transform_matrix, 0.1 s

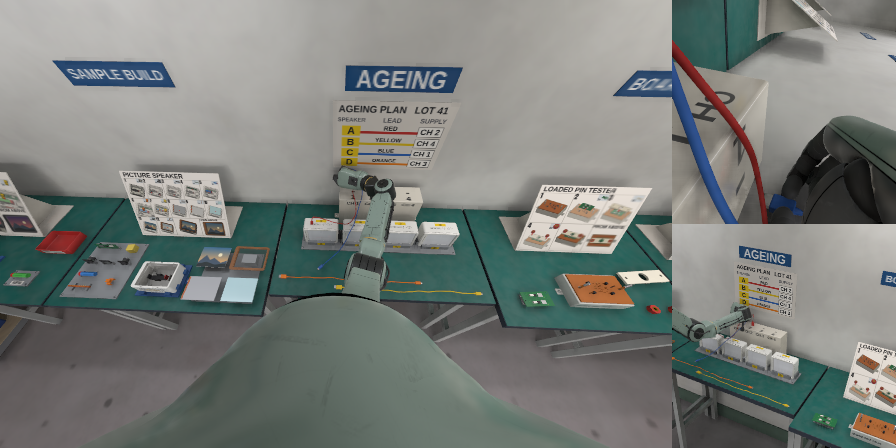R 865 -63 982, 89 0 -45, 5 99 10, 2, tips 23 41 128, 24 72 130, 8 53 78, -13 50 70. Base. Camera 102 -1 1676, 58 -1 -81, -2 -100 0
matrix: -0.446 0.054 0.894 0.865 0.117 0.993 -0.001 -0.063 -0.888 0.104 -0.449 0.982; gripper: 0.002; thumb: 0.023 0.041 0.128; index: 0.024 0.072 0.130; middle: 0.008 0.053 0.078; ring: -0.013 0.050 0.070
base: 0.000 0.000 0.000

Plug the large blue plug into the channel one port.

matrix: -0.446 0.054 0.894 0.857 0.109 0.994 -0.005 -0.063 -0.888 0.095 -0.449 0.982; gripper: 0.001; thumb: 0.023 0.047 0.126; index: 0.025 0.066 0.128; middle: 0.008 0.054 0.076; ring: -0.013 0.051 0.068
